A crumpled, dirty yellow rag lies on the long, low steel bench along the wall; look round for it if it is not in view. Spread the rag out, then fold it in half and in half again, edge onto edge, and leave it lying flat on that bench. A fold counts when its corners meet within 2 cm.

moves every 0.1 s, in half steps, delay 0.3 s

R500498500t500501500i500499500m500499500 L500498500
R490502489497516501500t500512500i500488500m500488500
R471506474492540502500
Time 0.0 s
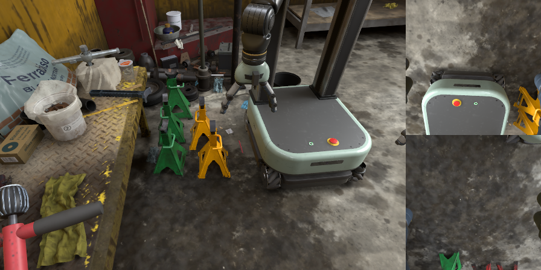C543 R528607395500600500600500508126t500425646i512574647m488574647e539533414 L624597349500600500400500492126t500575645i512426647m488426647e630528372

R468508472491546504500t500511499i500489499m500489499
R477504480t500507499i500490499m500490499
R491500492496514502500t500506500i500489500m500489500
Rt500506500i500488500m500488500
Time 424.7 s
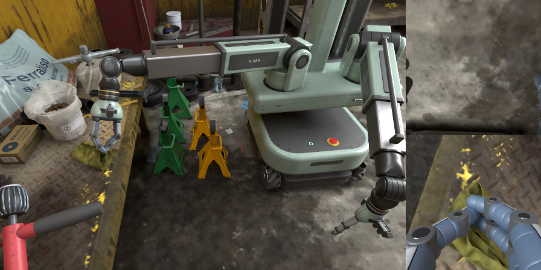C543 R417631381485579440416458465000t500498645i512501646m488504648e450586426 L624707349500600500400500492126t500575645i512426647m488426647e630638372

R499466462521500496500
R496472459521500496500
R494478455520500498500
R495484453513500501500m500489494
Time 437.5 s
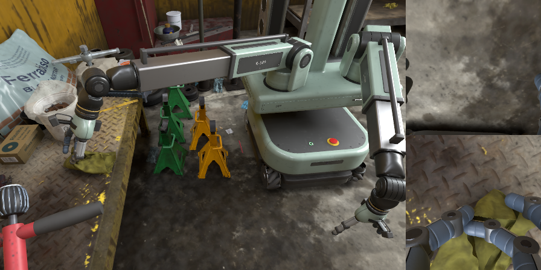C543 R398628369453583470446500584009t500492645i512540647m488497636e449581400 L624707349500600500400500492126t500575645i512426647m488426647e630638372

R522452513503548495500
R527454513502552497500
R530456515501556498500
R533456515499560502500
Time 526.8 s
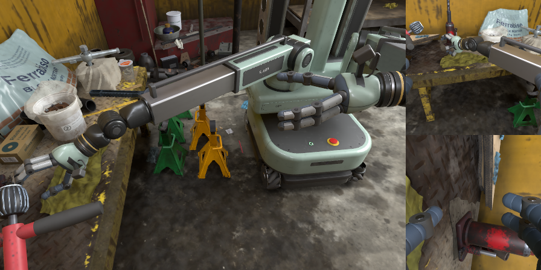C543 R389622338425535444472406479062t500459646i512538647m488538647e455601387 L536566348404518520520500598126t500575645i512426647m488426647e604562358

R522432518491518464500
R538430534482532443500
R556438563469550431500
R571452588457564426500
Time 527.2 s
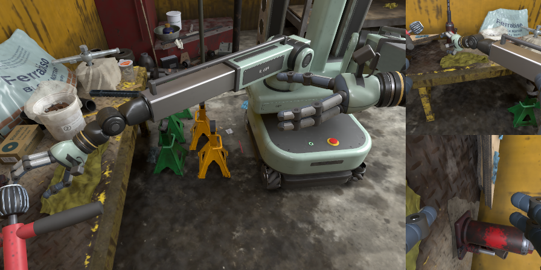C543 R389618339425537445469407480083t500449646i512549647m488549647e455597387 L536566348404518520520500598126t500575645i512426647m488426647e604562358

R578468601446576429500
R575478602441582435500
R568484593436586447500
R559488585436590455500
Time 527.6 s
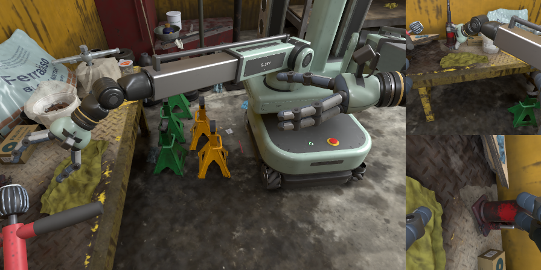C543 R397609347430555455436423505089t500446646i512553647m488553647e460579389 L536566348404518520520500598126t500575645i512426647m488426647e604562358

R552490574437590461500
R542492564440586465500
R532494551448576470500
R523496539459562476500
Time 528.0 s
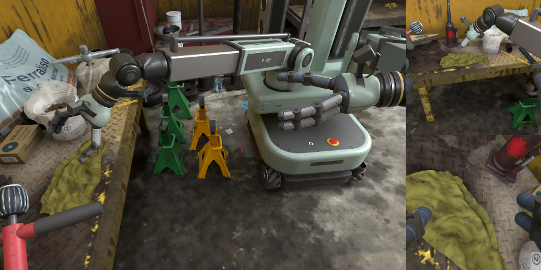C543 R409606364431564467432458560090t500446646i512553647m488553647e471572398 L536566348404518520520500598126t500575645i512426647m488426647e604562358

R516498523472540484500
hold
R504496505
hold
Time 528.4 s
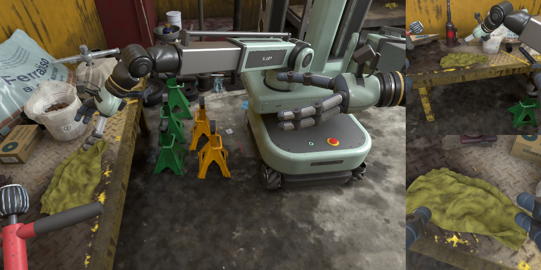C543 R415606373431569477463493593090t500446646i512553647m488553647e477570402 L536566348404518520520500598126t500575645i512426647m488426647e604562358

R500496500
hold
R498500508503494499500t500514500i500488500m500488500
R491502523507480495500
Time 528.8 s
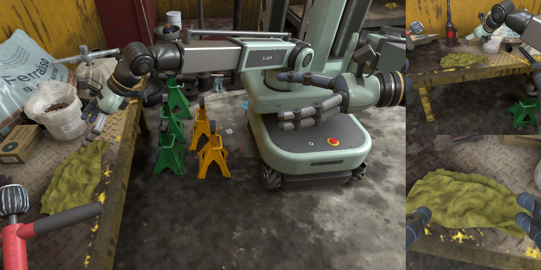C543 R416606375432570479471501596090t500446646i512553647m488553647e477569402 L536566348404518520520500598126t500575645i512426647m488426647e604562358

R486508540512464491500i500488500m500488500
R480512553517450487500i500488500m500488500
R478518557521442484500i500488500m500488500
R476520558522436483500t500503500i500488500m500488500
R476524553522434483500t500511500i500488500m500488500
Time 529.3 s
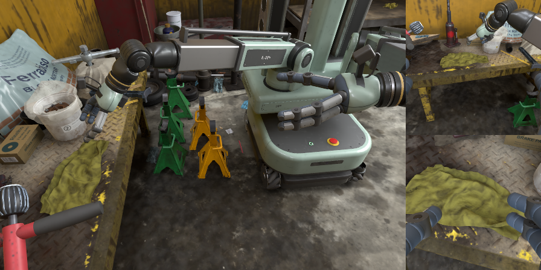C543 R415606378435572475462498593066t500459646i512542647m488542647e474569406 L536566348404518520520500598126t500575645i512426647m488426647e604562358

R478528550522434483500t500512500i500495500m500495500
R482532543522434483500t500512500i500495500m500495500
R482534538522436483500t500503499i500497499m500497499
R484536532521440484500t500510497i500489498m500489498
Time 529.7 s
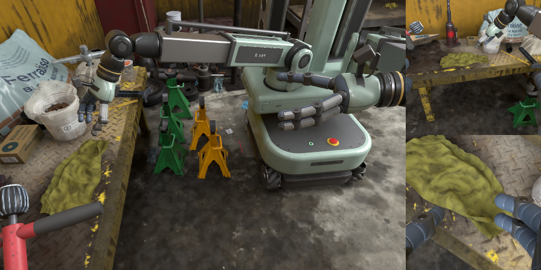C543 R411611387453581465433493574049t500463646i512529647m488529647e462567419 L536566348404518520520500598126t500575645i512426647m488426647e604562358

R486540524518448485500t500505499i500497499m500497499
R488542521513462489500t500513497i500492498m500492498
R491546516509478493500t500500501i500500501m500500501
R495548513504490498500i500503501m500503501
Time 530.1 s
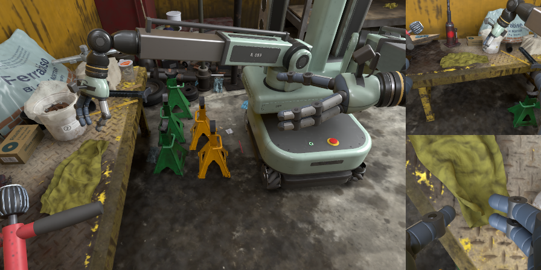C543 R408617394475589463410493543032t500473645i512522646m488523646e446568425 L536566348404518520520500598126t500575645i512426647m488426647e604562358

R495544509t500495502
R497532505
hold
R502506501
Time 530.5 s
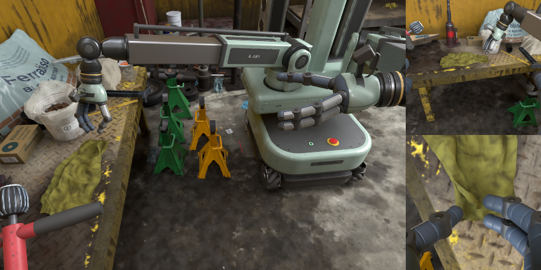C543 R407625397486593465404495527022t500480644i512519646m488519646e439573426 L536566348404518520520500598126t500575645i512426647m488426647e604562358

hold
hold
hold
R500512500
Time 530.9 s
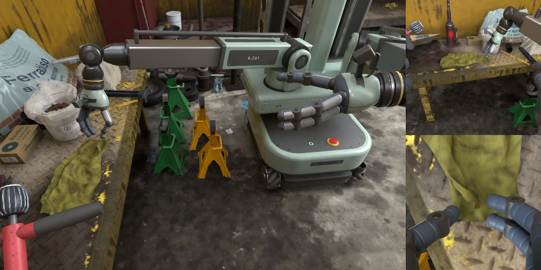C543 R406629397486593465404495526027t500477645i512522646m488522646e438577427 L536566348404518520520500598126t500575645i512426647m488426647e604562358

R500528500
R500538500
R503536499
R503522499
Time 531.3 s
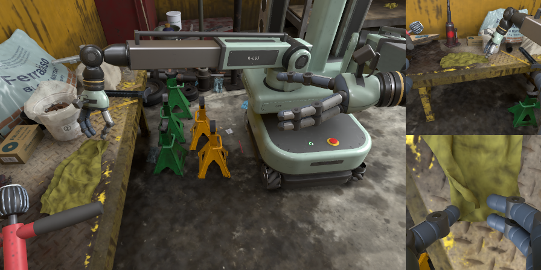C543 R406631397486593465404495526028t500477645i512522646m488522646e438578427 L536566348404518520520500598126t500575645i512426647m488426647e604562358

hold
hold
hold
hold
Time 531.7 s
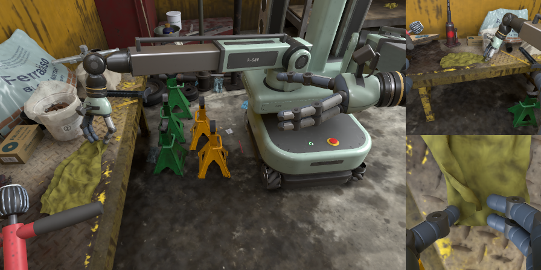C543 R406636397486593465404495526028t500477645i512522646m488522646e439583427 L536566348404518520520500598126t500575645i512426647m488426647e604562358

Rt500505500i500496500m500496500
hold
Ri500496500m500496500
Rt500505500i500496500m500496500
Rt500505500i500496500m500496500
Ri500496500m500496500
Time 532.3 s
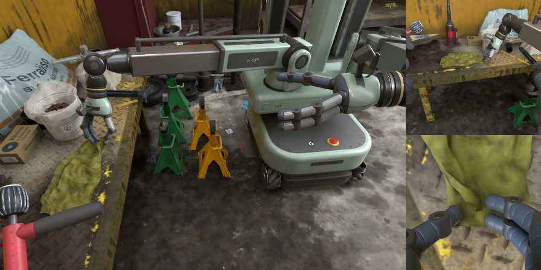C543 R406637397486593465404495526022t500480645i512520646m488520646e439583427 L536566348404518520520500598126t500575645i512426647m488426647e604562358

Rt500505500i500496500m500496500
Rt500505500i500496500m500496500
Ri500496500m500496500
Rt500505500i500496500m500496500
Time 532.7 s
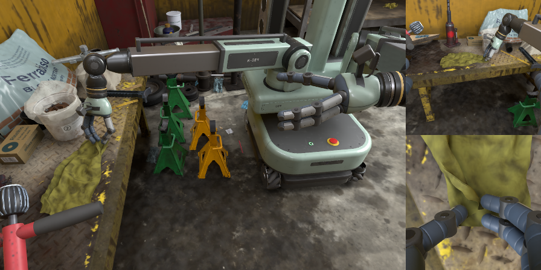C543 R406637397486593465404495526012t500486645i512515646m488515646e439583427 L536566348404518520520500598126t500575645i512426647m488426647e604562358

Rt500505500i500496500m500496500
Ri500496500m500496500
Rt500505500i500495500m500495500
Rt500505500i500495500m500495500
